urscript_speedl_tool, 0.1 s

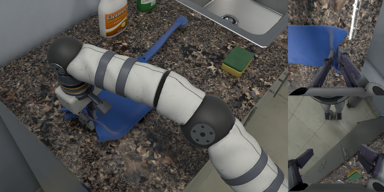R 486 490 366, 0 100 0, -100 0 -5, 120. L -101 613 408, 7 99 9, -62 12 -77, 8. Camera 1578, 4 79 62, 100 -5 0

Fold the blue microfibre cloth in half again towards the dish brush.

speedl(in_tool([0.000, 0.000, 0.000, 0.00, 0.00, 0.00]), a=5) # right
rq_move(0) # right
speedl(in_tool([0.001, -0.104, -0.129, -0.19, -0.16, 0.02]), a=5) # left
rq_move(241) # left
